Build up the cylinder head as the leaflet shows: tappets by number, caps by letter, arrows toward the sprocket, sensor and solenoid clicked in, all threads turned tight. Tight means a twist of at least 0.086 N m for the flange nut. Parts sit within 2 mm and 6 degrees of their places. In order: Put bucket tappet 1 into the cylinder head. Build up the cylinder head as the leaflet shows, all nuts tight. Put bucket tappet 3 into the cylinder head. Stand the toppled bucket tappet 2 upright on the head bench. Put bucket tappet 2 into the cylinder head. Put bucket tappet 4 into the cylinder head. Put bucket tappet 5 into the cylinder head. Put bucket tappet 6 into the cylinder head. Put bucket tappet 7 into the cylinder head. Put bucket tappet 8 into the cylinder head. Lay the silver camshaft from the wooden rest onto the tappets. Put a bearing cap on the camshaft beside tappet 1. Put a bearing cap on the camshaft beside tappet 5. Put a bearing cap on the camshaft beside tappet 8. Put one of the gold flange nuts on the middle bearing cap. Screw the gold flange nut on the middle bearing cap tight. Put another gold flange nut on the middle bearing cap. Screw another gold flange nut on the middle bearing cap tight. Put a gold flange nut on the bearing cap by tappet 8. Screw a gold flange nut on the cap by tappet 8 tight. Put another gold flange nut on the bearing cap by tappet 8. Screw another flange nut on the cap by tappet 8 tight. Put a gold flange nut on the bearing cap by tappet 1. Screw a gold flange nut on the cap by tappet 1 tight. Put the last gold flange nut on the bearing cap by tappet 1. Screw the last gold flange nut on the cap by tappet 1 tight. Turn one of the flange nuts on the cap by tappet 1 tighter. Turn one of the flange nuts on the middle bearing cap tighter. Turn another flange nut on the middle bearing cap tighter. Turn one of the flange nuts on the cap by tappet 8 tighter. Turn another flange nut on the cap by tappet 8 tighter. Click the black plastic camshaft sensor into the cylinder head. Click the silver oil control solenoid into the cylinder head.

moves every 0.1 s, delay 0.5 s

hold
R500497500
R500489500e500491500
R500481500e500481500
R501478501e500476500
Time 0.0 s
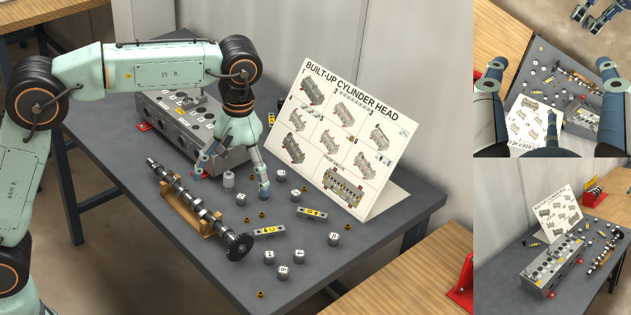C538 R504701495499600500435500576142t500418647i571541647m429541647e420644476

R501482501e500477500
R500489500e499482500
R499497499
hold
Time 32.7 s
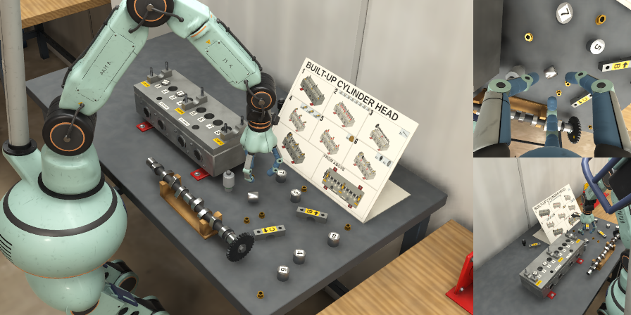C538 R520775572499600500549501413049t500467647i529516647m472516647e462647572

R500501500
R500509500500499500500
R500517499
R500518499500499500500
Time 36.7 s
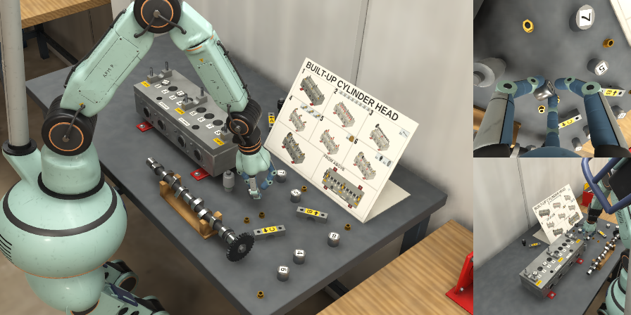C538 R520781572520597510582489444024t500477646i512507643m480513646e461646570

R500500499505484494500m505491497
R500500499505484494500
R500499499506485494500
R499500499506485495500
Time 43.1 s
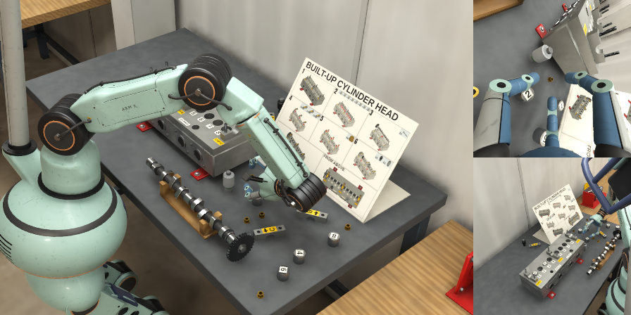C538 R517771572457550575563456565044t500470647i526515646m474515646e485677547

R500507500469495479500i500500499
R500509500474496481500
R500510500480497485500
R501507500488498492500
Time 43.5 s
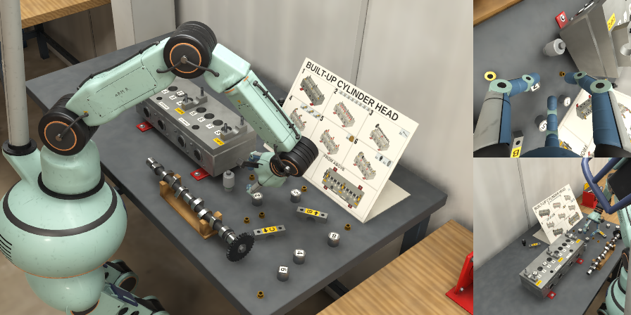C538 R518773571472587541547475585046t500469647i527516647m474515647e474658559

hold
R500500500499500499500
hold
hold
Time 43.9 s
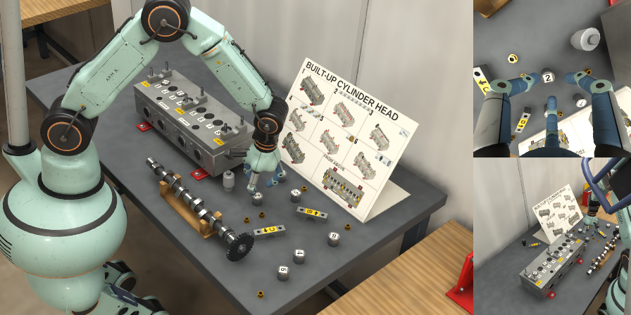C538 R519777570497600504538497593046t500469647i527516646m474515647e463648570

R500510501
R500519500
R500519500
R499515500
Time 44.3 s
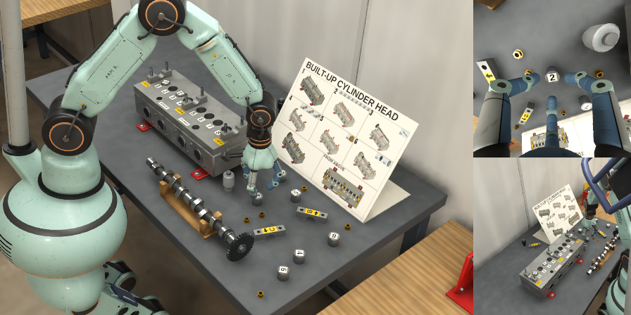C538 R519778570500600500537500593046t500469647i527516646m474515647e463648571

R499508500
R500502500
hold
Rt500505500i496498500m504498500
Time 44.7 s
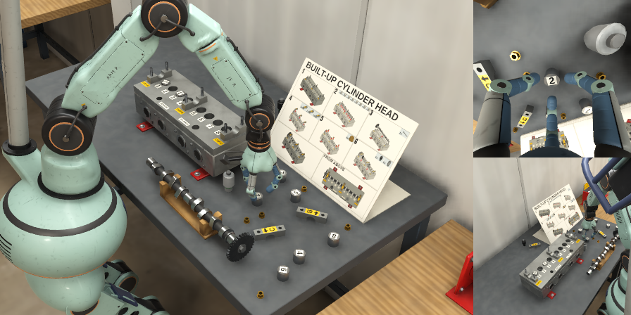C538 R519783570500600500537500593046t500469647i527516646m474515647e466651572

hold
Rt500505500m504498500
Rt500505500i496498500m504498500
Rt500505500i497498500m504498500
Rt500505500i497498500m504498500
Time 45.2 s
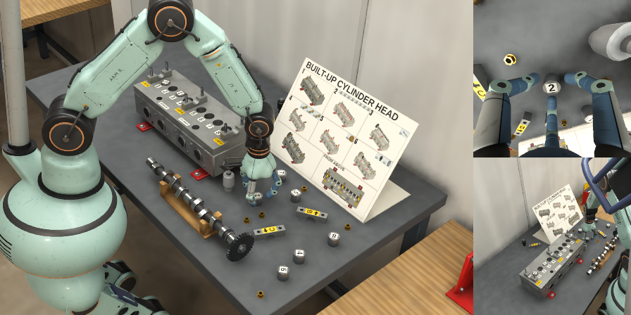C538 R519786570500600500537500593046t500469647i527516646m474515647e467652572

Rt500505500i496498500m504497500
Rt500505500i497498500m504497500
Rt500501500i496498500m500499500
Rt500503499i497498499m504498498
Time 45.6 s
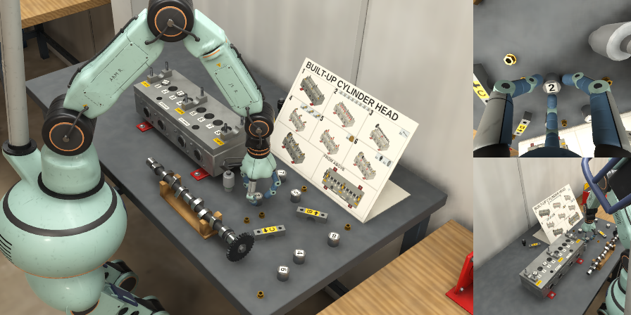C538 R519786570500600500537500593033t500477647i522513646m479512647e467652572

Rt500508496i491494495m511494494
Rt500512494i487492493m515491492
Rt500510496i490494495m512493495
Rt500509496
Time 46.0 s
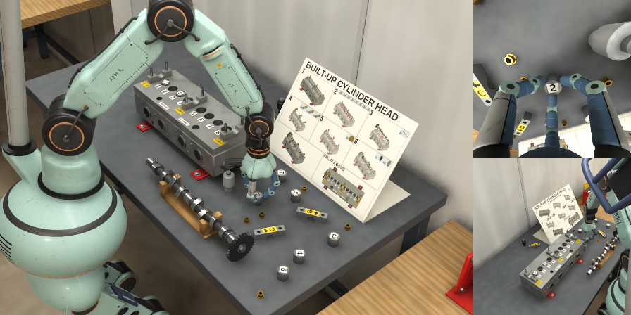C538 R519786570500600500537500593027t500480647i520512647m481511647e467652572

hold
hold
R500488500
R500473501
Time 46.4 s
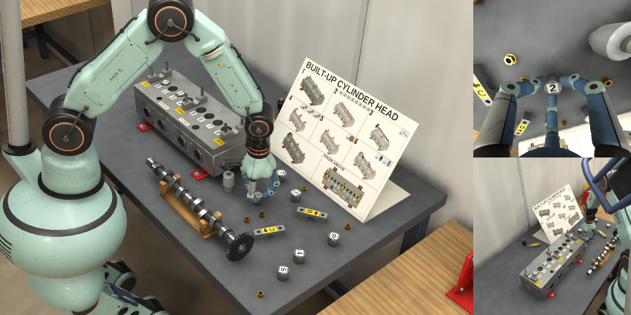C538 R519786570500600500537500593024t500481646i519511646m482510646e467652572

R497458505
R496447511
R492445519500498501500i489494495m512493494
R489448527500495501500t500511495i487493494m514492493
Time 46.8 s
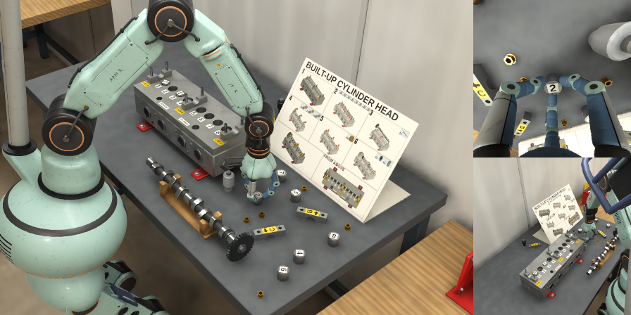C538 R519785570500600500537500593025t500481646i519511646m482510647e466651572

R486453537500492501500t500512495i486492493m515491492
R482459543500489501500t500512494i485491492m516491491
R478466548500487501500
R475473550501485501500
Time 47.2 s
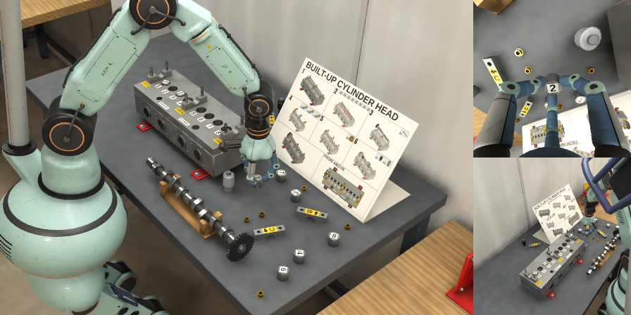C538 R517765573501600500536500593025t500481646i519511646m482510647e452641573

R473479554501482500500
R471484553500481500500
R469488554500479501500
R467492554501479501500
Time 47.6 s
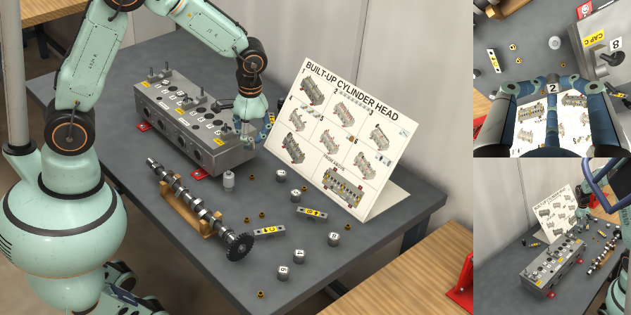C538 R511746590500600499524500597024t500481646i519511646m483510646e438634576

R466496552501479501500
R463499552501478501500
R462504551501480501500
R461507550501481501500
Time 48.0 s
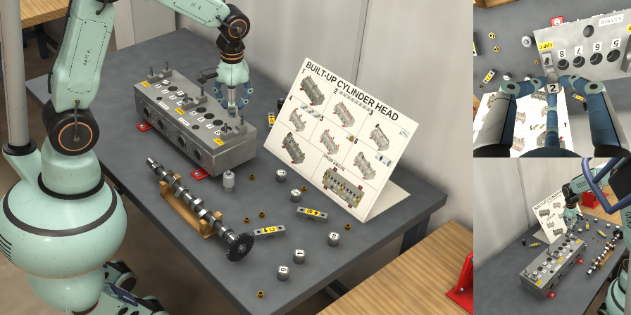C538 R498737613501600499496501600024t500481646i519511646m483510646e429632578

R460510548501482501500
R459513547501484501500
R461518542501488501500
R463522538501491501500
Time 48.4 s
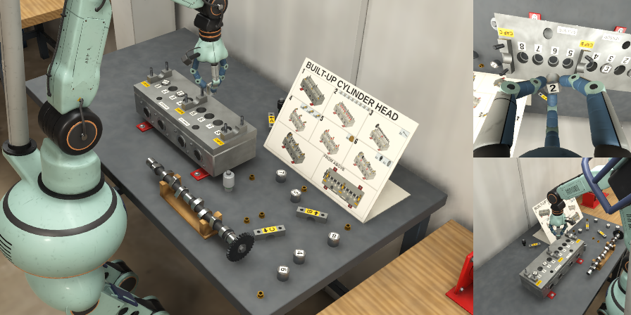C538 R483735635501600499465501594024t500481646i519511646m483510646e427632583

R474522526501495501500
R485520515
R494512506
hold
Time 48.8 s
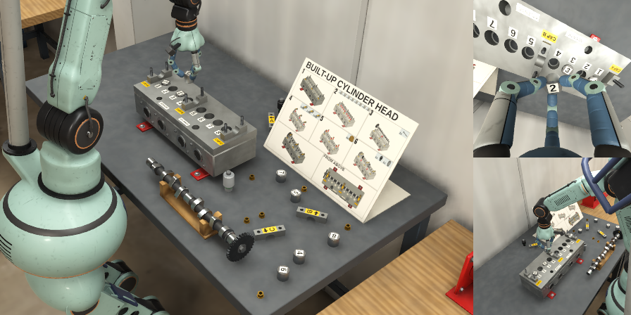C538 R465740656501600499443501582024t500481646i519511646m483510646e427635592

hold
R500509499
R501517499
R501517499
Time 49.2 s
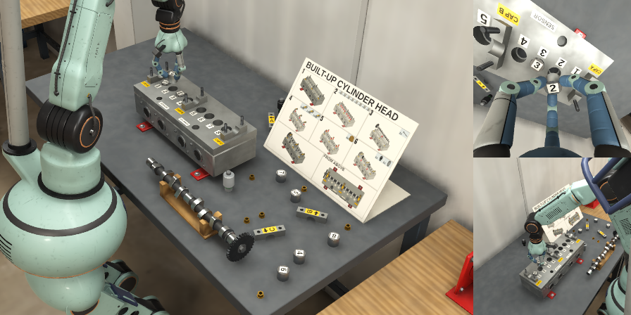C538 R455748666500600500438500578024t500481646i519511646m483510646e427638599

R501512499
R500506500
hold
R500500500
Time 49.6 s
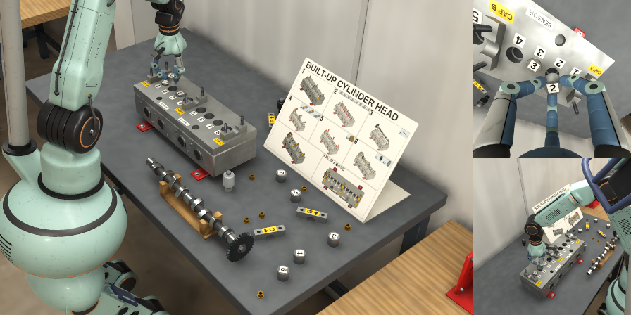C538 R455751665500600500438500578024t500481646i519511646m483510646e428638600

hold
Rt500509496i488494494m511492494
Rt500503499i496498499m504497499
Rt500499500i501500500m499501500
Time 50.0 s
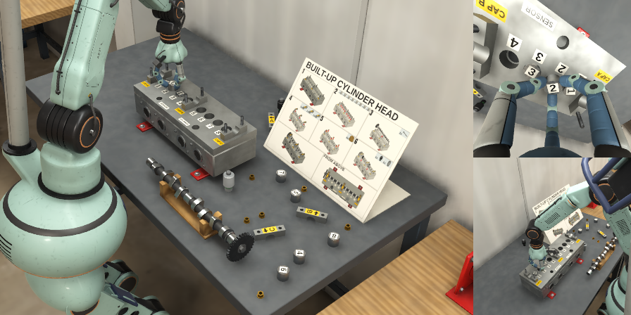C538 R456756665500600500438500578024t500481646i519511646m483510646e429639602

Rt500497500i503501500m498502500
Rt500496500i504502500m497502500
hold
Rt500497500i501501500m498501500
Rt500498500
